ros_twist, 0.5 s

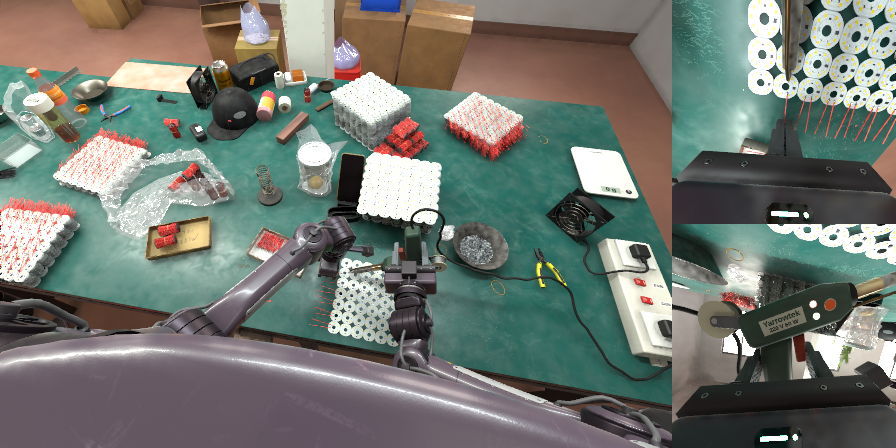R 498 -94 899, 97 3 -23, -9 96 -26, 54. L 452 114 773, -1 16 -99, -100 -8 -1, 0. Base. Head 12 58. Camera 123 14 1567, 52 11 -85, 21 -98 0

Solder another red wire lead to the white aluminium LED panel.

right_twist: {linear: {x: 0.000, y: 0.000, z: 0.000}, angular: {x: 0.00, y: 0.00, z: 0.00}}
right_gripper: {position: 0.045}
left_twist: {linear: {x: 0.002, y: -0.009, z: -0.010}, angular: {x: 0.00, y: 0.00, z: 0.00}}
left_gripper: {position: 0.014}
cmd_vel: {linear: {x: 0.000, y: 0.000}, angular: {z: 0.000}}
head: {pan: 0.00, tilt: 0.00}
